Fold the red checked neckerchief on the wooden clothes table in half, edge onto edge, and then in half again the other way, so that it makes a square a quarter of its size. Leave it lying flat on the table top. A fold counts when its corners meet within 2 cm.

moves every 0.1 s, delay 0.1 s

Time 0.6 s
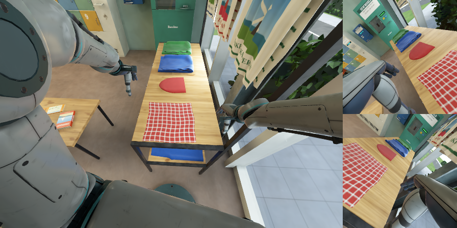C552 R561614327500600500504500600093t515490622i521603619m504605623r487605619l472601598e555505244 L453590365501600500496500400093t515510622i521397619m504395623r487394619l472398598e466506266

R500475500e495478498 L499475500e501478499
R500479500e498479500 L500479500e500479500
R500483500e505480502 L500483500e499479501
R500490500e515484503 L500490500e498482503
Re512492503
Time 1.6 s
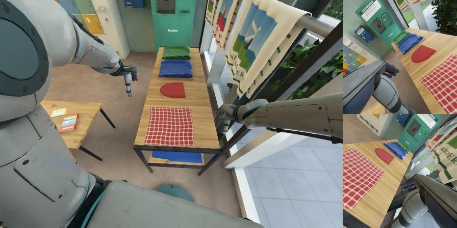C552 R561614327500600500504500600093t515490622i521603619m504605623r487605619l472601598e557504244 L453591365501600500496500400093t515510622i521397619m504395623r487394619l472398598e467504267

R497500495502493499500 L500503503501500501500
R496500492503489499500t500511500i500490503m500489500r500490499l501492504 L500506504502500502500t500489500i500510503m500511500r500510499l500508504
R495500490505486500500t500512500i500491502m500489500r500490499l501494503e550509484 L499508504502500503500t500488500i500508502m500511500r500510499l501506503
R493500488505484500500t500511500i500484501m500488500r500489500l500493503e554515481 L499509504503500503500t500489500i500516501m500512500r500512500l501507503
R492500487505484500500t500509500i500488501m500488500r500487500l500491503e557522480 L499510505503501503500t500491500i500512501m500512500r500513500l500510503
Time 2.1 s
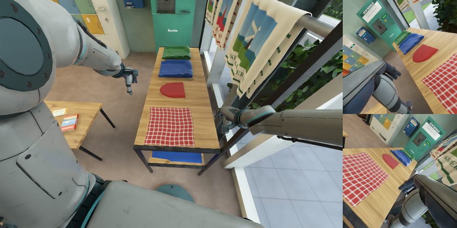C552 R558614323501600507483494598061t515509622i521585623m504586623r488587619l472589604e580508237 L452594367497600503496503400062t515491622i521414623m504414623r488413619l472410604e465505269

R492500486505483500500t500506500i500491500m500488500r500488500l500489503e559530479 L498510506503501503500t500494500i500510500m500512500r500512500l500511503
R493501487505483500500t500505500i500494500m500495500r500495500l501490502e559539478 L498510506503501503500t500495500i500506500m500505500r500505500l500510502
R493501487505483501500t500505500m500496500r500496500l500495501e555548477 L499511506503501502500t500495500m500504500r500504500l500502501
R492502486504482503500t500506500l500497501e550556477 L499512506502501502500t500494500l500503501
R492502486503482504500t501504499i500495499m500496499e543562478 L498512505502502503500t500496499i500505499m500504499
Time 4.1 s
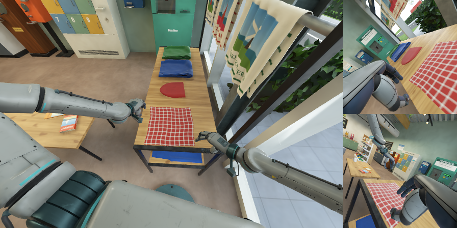C552 R536638307454587520453458578038t515521622i521574623m504574623r488575619l472576607e625570222 L457637360501596527469526409038t515479622i521426623m504426623r488425619l472424607e403533286

R492524515495511486500e488475561 L510525475506504495500
R492524516493509486500e479473566 L509525474506504495500
R493524517491507486500e470472565 L509522475507504495500
R495524517490506486500e463472561 L511522474506504495500
R496521515490505487500e459475552 L510519477505504496500
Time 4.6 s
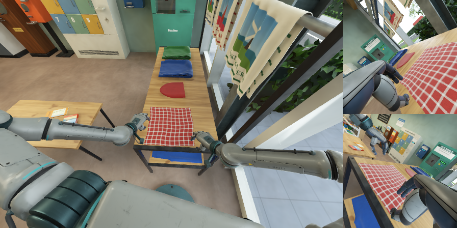C552 R533652315481597514459480589038t515521622i521574623m504574623r488575619l472576607e616558254 L462650346512592538466540415038t515479622i521426623m504426623r488425619l472424607e389556283

R495519514490504488500 L508518479505503496500
R496516512491503491500 L506516482504503496500
R497513510493502493500 L505512485503503497500
R498510507495501494500 L505509489503502498500
R499507506496501495500 L504507492502501498500
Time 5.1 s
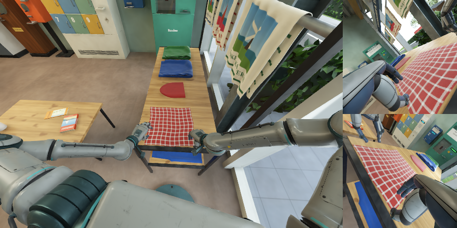C552 R532662321499600498463502593038t515521622i521574623m504574623r488575619l472576607e596548276 L467659336519587545464549420038t515479622i521426623m504426623r488425619l472424607e384574275

R499503503 L502504496501501499500
hold
hold
hold
R499508501 L499508500
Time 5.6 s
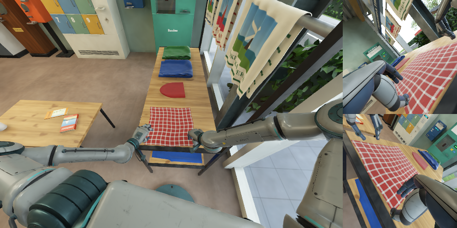C552 R532663322502600495464505593038t515521622i521574623m504574623r488575619l472576607e590546279 L467660335521586546464550421038t515479622i521426623m504426623r488425619l472424607e382579272

R498516501 L497516501
R497518500 L497519501
R499516501 L499517501
R500512500 L500513500
R500509500 L500509499
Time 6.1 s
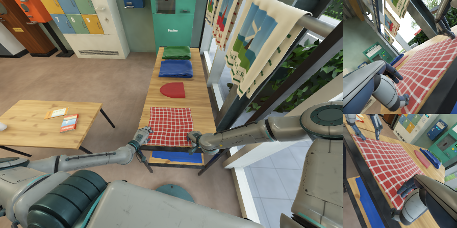C552 R531671322502600495464505593038t515521622i521574623m504574623r488575619l472576607e590554283 L467668336521586546464550421036t515477621i521426623m504426623r488425619l472424607e382591263

R500505500 L500506500
R500504500499500500500 L500505501t500505501
Lt501507502
Rm500502501 Lt501509502
R500504498i500501500 L499503500t501511503
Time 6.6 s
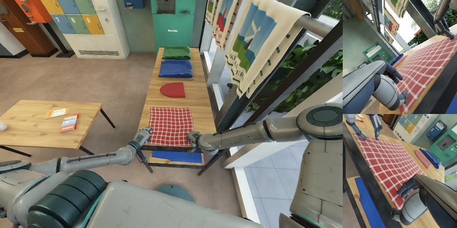C552 R531672323502600496464504593037t515521622i521573623m504572622r488575619l472576607e590554283 L467669336521586546464550422032t515473620i521426623m504426623r488425619l472424607e383592263

R499503494m500503501 L497503497t501512503
R497503488499501500500 L496502492500501500500t501513503
R495503481499502500500e504505499 L494502485t500515503
R494503476e504506499 L493503480499502500500t500516502
R494503475498501500500e502505500 L493503478499502500500t499516502
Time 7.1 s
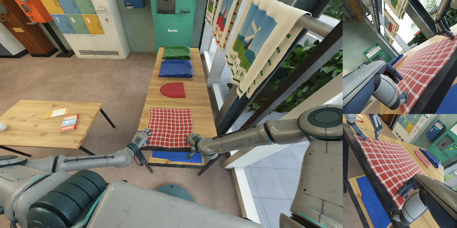C552 R529672317502600497466504594039t515521622i521574623m504575623r488575619l472576607e591555283 L465668331522586546463551422033t516474621i521426623m504426623r488425619l472424607e382587265

R493504477498502500500m501500501 L493503479500502500500t499517502
R494504481m501499501 L495503483t499517502
R496503484 L495502488t499518502
R498500490500500501500 L496498491499500499500t499518501
R499498495503500502500m501498501 L498492492499501497500t499518501
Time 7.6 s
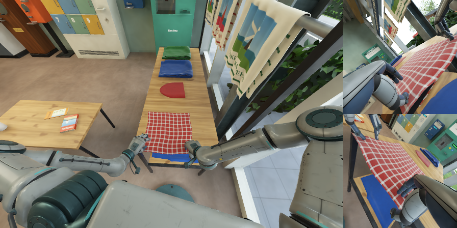C552 R527671308501600497467503594039t515521622i521574623m504575624r488575619l472576607e592557283 L462668322523586545462551423039t516480622i521426623m504426623r488425619l472424607e383576275

R500498497508501503500m500498500 L498492489500501493500t499515501
R500498496513501504500m499499499 L498494484501500489500t499507500
R499499494516501505500 L497497480501500488500t500492500
R498501494516501506500 L497499480501501488500t500487499
R498502495516501505500 L498501483502502489500t501488499
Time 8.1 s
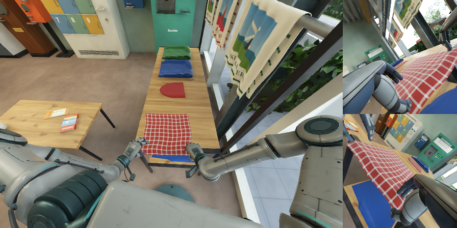C552 R526671306494598520469479593038t515521622i521574623m504574623r488575619l472576607e596566281 L462665314539580545470558424045t515486623i521426623m504426623r488425619l472424607e384572278

R499503497517500505500e506531498 L499503485503502490500
R499504497517500505500 L498506488503501492500
R500505496516500506500 L499508492503501493500
R500505497517500506500 L499510495504501495500t500499500
R500506498517500505500 L499512498504500497500
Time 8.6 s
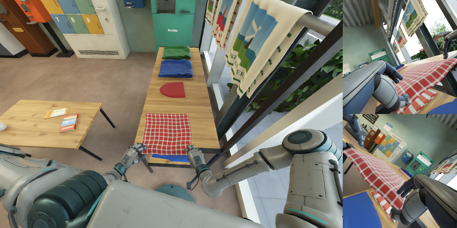C552 R525671305485586549474449582038t515521622i521574623m504574623r488575619l472576607e598582279 L461667308551571549477566428038t515479622i521426623m504426623r488425619l472424607e382581268

R500507500517500505500 L500515501504500498500
R500507502515500505500 L501514505504500499500
R500505506511500504500 L500510508503500499500
R501502509506500502500 L500505510
R501501510 L500503510
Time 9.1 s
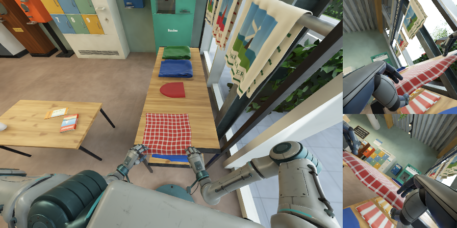C552 R525673307479572567478430568038t515521622i521574623m504574623r488575619l472576607e597593277 L461673311553566553479571432038t515479622i521426623m504426623r488425619l472424607e381590258

R500500508501500500500 L500501509
R500500505
hold
R500500500
hold
hold
